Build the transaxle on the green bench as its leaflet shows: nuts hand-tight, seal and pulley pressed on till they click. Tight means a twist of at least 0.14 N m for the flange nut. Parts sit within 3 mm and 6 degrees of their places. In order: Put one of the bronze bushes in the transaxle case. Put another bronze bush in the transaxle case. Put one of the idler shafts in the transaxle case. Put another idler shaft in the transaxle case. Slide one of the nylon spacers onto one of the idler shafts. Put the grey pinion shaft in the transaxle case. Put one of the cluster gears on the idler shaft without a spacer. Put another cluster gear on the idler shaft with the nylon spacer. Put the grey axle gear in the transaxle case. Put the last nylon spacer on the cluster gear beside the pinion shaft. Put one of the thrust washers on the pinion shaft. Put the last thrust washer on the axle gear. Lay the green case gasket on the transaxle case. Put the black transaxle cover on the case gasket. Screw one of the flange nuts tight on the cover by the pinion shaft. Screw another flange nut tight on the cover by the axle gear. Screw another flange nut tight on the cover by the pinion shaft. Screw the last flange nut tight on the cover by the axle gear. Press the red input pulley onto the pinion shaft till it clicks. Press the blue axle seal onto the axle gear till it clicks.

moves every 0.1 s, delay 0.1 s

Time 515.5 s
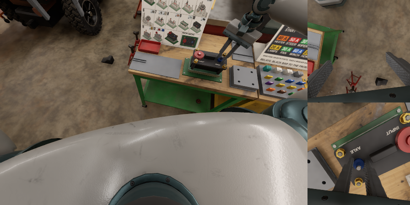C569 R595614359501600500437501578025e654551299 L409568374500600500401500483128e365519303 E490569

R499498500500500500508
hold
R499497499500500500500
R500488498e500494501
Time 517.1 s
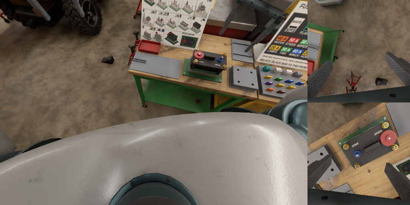C569 R593584358500600501437500578128e652544304 L409568374500600500401500483128e365519303 E490569

hold
hold
hold
hold
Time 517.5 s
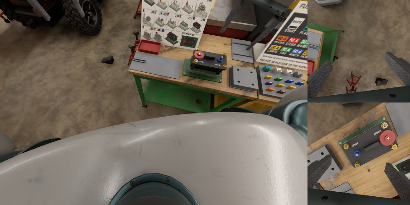C569 R592582358500600500437500578128e652544304 L409568374500600500401500483128e365519303 E490569

hold
hold
hold
hold
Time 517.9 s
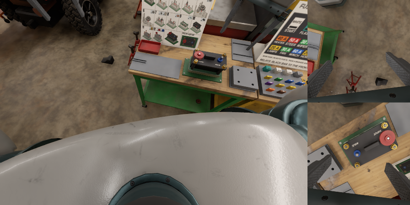C569 R592582358500600500437500578128e652544304 L409568374500600500401500483128e365519303 E490569

hold
hold
hold
hold
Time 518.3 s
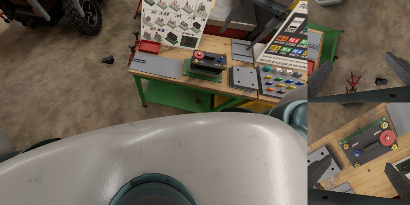C569 R592582358500600500437500578128e652544304 L409568374500600500401500483128e365519303 E490569

done
